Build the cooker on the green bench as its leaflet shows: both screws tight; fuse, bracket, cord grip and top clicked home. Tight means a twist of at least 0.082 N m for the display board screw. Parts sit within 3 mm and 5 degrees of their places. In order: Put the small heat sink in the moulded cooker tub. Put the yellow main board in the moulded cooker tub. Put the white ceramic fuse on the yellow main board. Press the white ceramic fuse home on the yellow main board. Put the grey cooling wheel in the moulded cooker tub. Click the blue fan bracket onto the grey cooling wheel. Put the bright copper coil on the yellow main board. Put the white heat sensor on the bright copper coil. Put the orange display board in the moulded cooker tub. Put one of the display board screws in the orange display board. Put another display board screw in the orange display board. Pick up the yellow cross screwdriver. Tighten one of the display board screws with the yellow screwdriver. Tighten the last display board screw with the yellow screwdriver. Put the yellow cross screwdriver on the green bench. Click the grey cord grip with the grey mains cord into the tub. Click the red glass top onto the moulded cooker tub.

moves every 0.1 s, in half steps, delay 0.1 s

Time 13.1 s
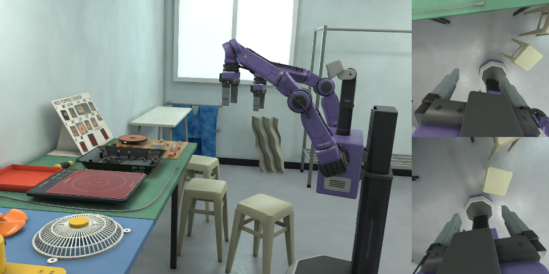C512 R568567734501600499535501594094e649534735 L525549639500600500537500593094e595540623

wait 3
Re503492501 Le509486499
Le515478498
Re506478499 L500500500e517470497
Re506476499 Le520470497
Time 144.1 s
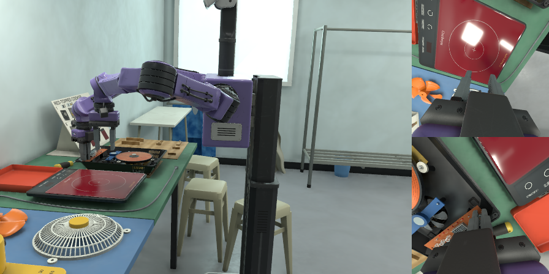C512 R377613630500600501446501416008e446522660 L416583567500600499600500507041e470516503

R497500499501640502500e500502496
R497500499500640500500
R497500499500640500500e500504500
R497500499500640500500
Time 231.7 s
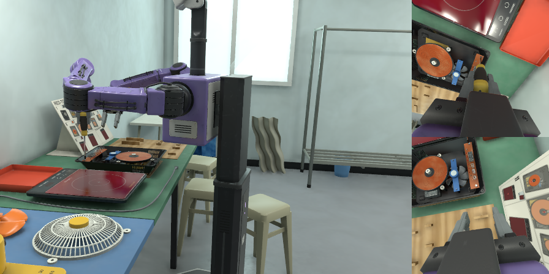C512 R381592707495582443400500508054e465524745 L377574630500600499402500483029e400535552

L497496499501362502500
L496498498500360500500e509452495
L496498498500360500500
L499498498500360500500e510458496
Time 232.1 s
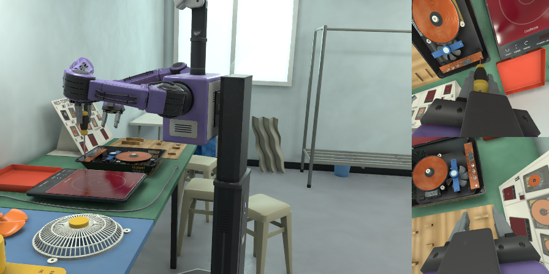C512 R381592707495582443400500508054e465524745 L377573631500600500449500414029e401527552

L501498497501360502500
L501498497501360502500e510460501
L499500498500360500500
L499500498500360500500
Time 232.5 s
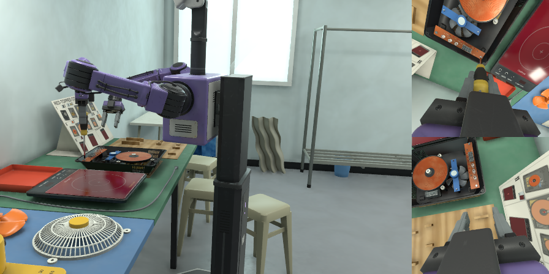C512 R381592707495582443400500508054e465524745 L376573631499600500534500406029e403519551

L499500498500360500500e514456508
L501498497501360502500
L502498496500362500500e517458508
L502498496500362500500
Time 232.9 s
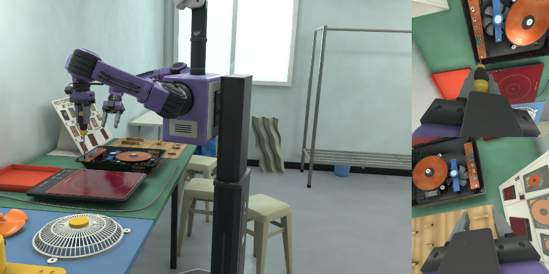C512 R381592707495582443400500508054e465524745 L375574631499600500594501466029e405510552

L502498499500360500500e520456513
L502498499501360502500
L503498501501360502500
L503498501500360500500e526452524
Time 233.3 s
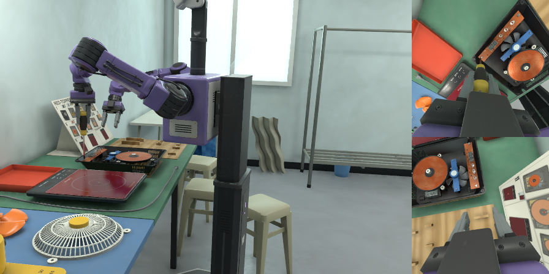C512 R381592707495582443400500508054e465524744 L375573631499600499586501551029e409502555

L503498501502360499500
L503498501502360499500e530456529
L501498502501360502500
L501500502500360500500e534458540
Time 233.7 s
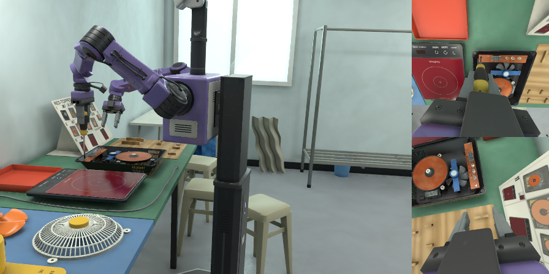C512 R381592707495582443400500508054e465524745 L375573630500600500515500599029e414493560

L501502502500370500500
L501506502500410500500
L500510500501464502500
L501510497500536500500e484514486
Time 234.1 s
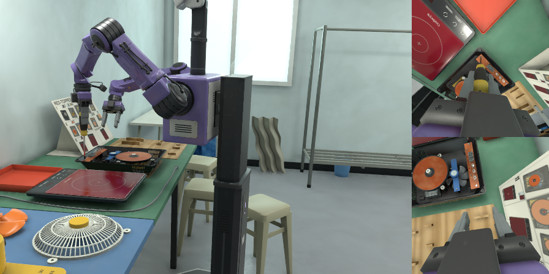C512 R381592707495582443400500508054e465524745 L376574630500600500447500585029e420486567

L500506496500594500500e469532465
L498506497500628500500
L497508495499640498500e462550458
L495506496499642498500e464552461
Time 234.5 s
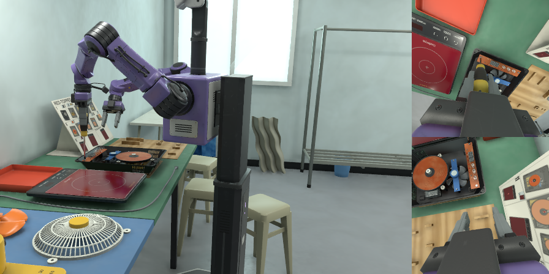C512 R381592707495582443400500508054e465524745 L375574630500600500500500600029e417490563

L495506496500642500500
L495506496500642500500e469554470
L496506498498644501500
L496506498498644501500e472554477
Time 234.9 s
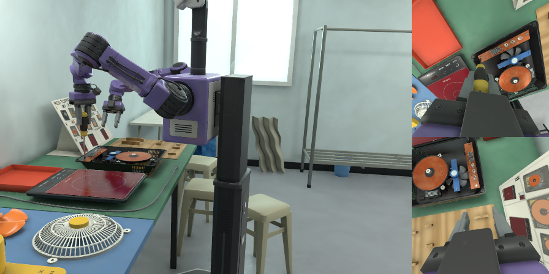C512 R381592707495582443400500508054e465524745 L375575631500600500577500564029e411498557

L496504498498642501500
L494504499500642500500e478550483
L496504500500642500500
L496504500500642500500e481552488
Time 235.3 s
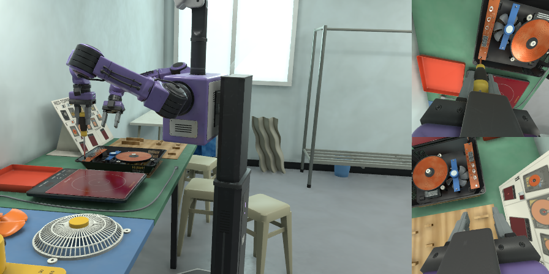C512 R381592707495582443400500508054e465524745 L376575631500600500598500481029e407507553

L498504501501642502500
L498506501501642502500e483554492
L499506503501642502500
L499506503500642500500e486550497
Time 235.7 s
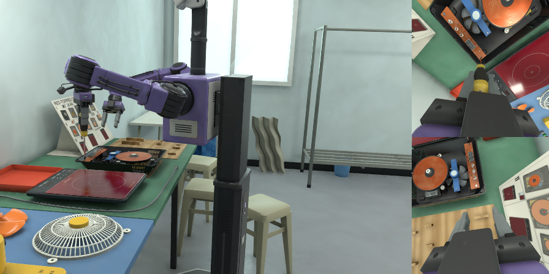C512 R381592707495582443400500508054e465524745 L376575632500600499548500412029e404515552

L499506503500642500500
L501506502502642499500e490550495
L500506500502642499500e491552496
L502506499502642499500
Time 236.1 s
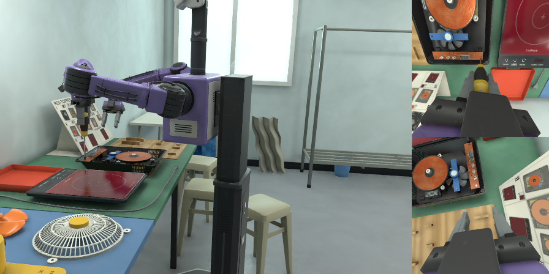C512 R381592707495582443400500508054e465524745 L377575631499600499463499407029e402523552

L502504499502642499500e493552500
L502504499502642499500
L502504499499636498500e495552503
L501504497500594500500
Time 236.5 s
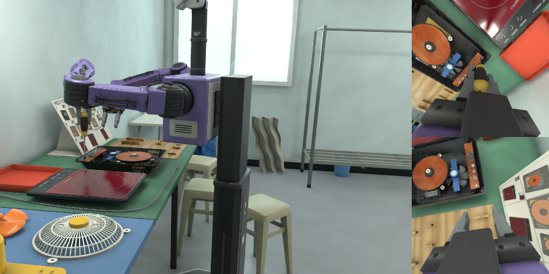C512 R381592707495582443400500508054e465524745 L377575630499600500405499469029e400531552

L501504497500548500500
hold
hold
hold
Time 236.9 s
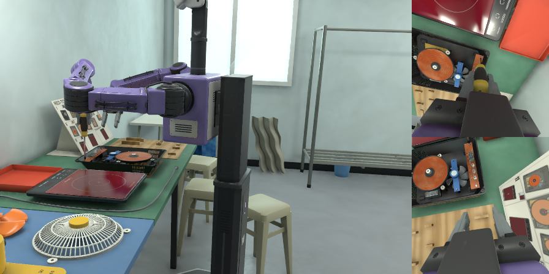C512 R381592707495582443400500508054e465524745 L377575630499600500400499499029e400536552

L500498500
L500494500499492498500
L499492498502452499500
L499492498502406499500e504462495
L497494499500374500500e506456494
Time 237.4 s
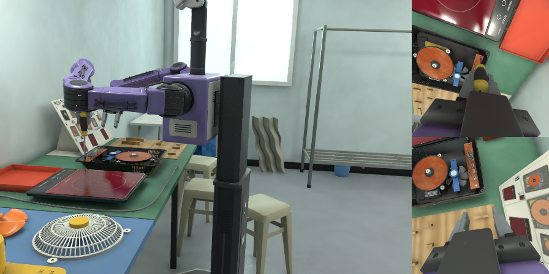C512 R381592707495582443400500508054e465524745 L377574630500600500400500491029e400534552

L497496499500362500500
L496498500500360500500e506458499
L497498499501360502500
L499498498501360502500e509458499
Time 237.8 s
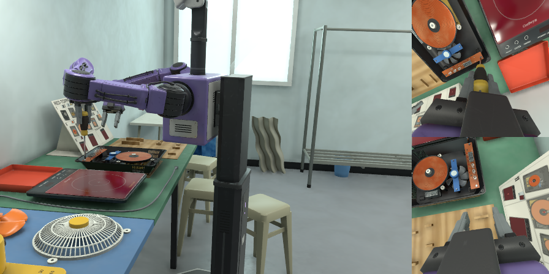C512 R381592707495582443400500508054e465524745 L377574631500600500431500428029e401526551

L499498498500360500500
L499498498500360500500e511458503
L499498498500360500500
L499500498500360500500
